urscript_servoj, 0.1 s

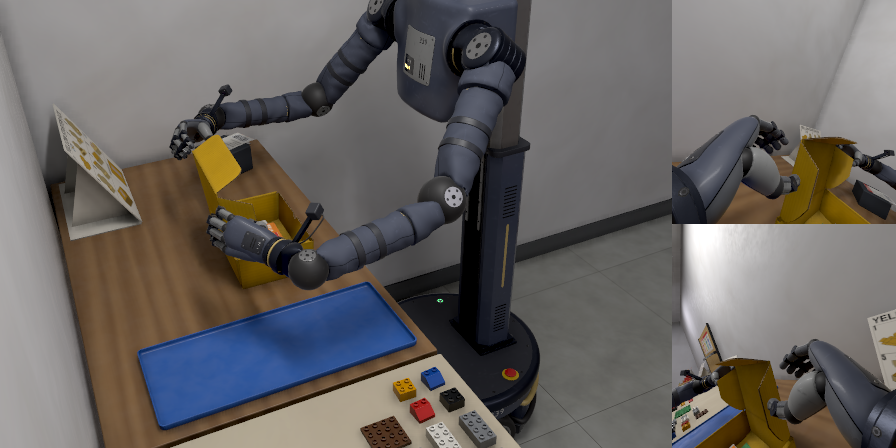R joints 31 24 -15 70 120 -54 -29, 632 -131 1009, -1 97 -26, 86 14 50, 48, tips 15 15 124, 21 78 125, 4 78 125, -12 79 122, -28 80 109. L joints 43 29 -19 47 131 -71 -38, 654 222 1009, -7 -97 -25, -85 19 -49, 48, tips 15 -16 124, 21 -78 125, 4 -78 125, -12 -79 122, -28 -81 109. Torso joints 728. Base. Camera 941 1440 1733, -32 -79 -52, -91 41 -5
servoj([0.5346, 0.4174, -0.2608, 1.2292, 2.0949, -0.9406, -0.5109]) # right
rq_move(128) # right
set_thumb([0.015, 0.015, 0.124]) # right
set_index([0.021, 0.078, 0.125]) # right
set_middle([0.004, 0.078, 0.125]) # right
set_ring([-0.012, 0.079, 0.122]) # right
set_little([-0.028, 0.080, 0.109]) # right
servoj([0.7459, 0.5133, -0.3321, 0.8200, 2.2901, -1.2311, -0.6624]) # left
rq_move(128) # left
set_thumb([0.015, -0.016, 0.124]) # left
set_index([0.021, -0.078, 0.125]) # left
set_middle([0.004, -0.078, 0.125]) # left
set_ring([-0.012, -0.079, 0.122]) # left
set_little([-0.028, -0.081, 0.109]) # left
set_torso([0.728])
set_base([0.000, 0.000, 0.0000])

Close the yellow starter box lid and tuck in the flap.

servoj([0.5469, 0.4119, -0.2659, 1.2163, 2.0842, -0.9350, -0.5118]) # right
rq_move(127) # right
set_thumb([0.015, 0.014, 0.124]) # right
servoj([0.7581, 0.5141, -0.3378, 0.8038, 2.2844, -1.2509, -0.6720]) # left
rq_move(129) # left
set_thumb([0.015, -0.015, 0.124]) # left
set_base([0.000, 0.000, -0.0005])
